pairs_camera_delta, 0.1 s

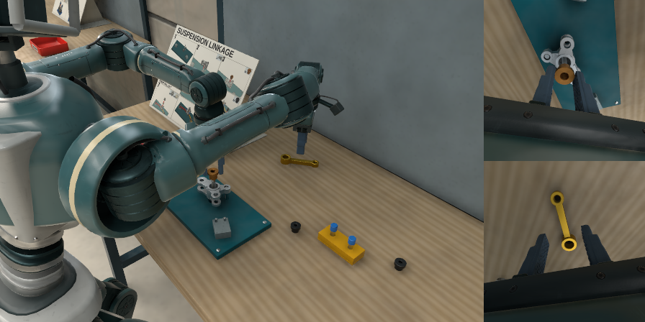R 168 -47 1117, 1 81 58, -25 57 -79, 48. L -70 19 957, 0 81 59, -99 8 -11, 27. Base. Camera 687, -1 -81 -59

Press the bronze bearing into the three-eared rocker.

R: position x=+0 y=+0 z=+0 | L: position x=+1 y=+3 z=+1 rotation rx=-0.1 ry=+0.0 rz=+0.0 grip=-27 | base forward=+0 left=+0 turn_left=+0.0
